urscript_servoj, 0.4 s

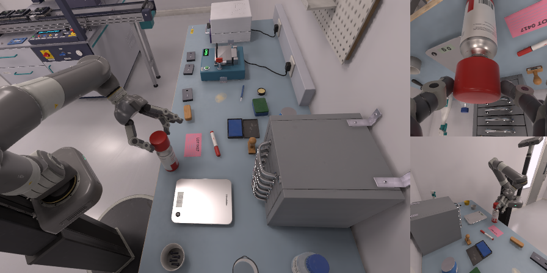R joints 89 38 112 135 -105 108 4, 423 -141 199, 15 -59 -79, 97 24 1, 61, tips 0 -45 176, 30 103 173, 0 39 178, -30 95 176. Torso joints 748. Camera 308 -607 765, 34 49 -80, 74 -67 -10
servoj([1.5452, 0.6639, 1.9471, 2.3557, -1.8270, 1.8834, 0.0771])
rq_move(153)
set_thumb([0.000, -0.045, 0.176])
set_index([0.030, 0.103, 0.173])
set_middle([0.000, 0.039, 0.178])
set_ring([-0.030, 0.095, 0.176])
set_torso([0.748])

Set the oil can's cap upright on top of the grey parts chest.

servoj([1.6252, 0.6445, 2.0518, 2.2972, -1.8053, 1.9385, -0.0454])
rq_move(178)
set_thumb([0.000, -0.035, 0.174])
set_index([0.030, 0.108, 0.170])
set_middle([0.000, 0.023, 0.175])
